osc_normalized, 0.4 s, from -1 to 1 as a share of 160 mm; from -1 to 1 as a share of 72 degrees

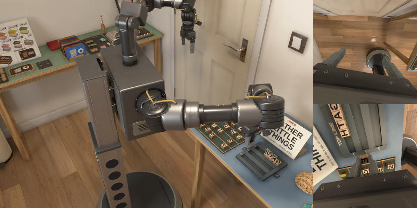R 521 -269 64, -1 0 -100, -98 -18 0, 23. L 524 426 225, 0 0 -100, 0 -100 0, 110. Base. Camera -189 -1001 1070, 25 73 -63, 93 -36 -4

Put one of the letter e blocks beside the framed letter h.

[0.262, -0.248, -0.038, 0.000, -0.001, 0.008, 1.00, 0.000, 0.000, 0.000, 0.000, 0.000, 0.000, -1.00, 0.000, 0.000, 0.000]
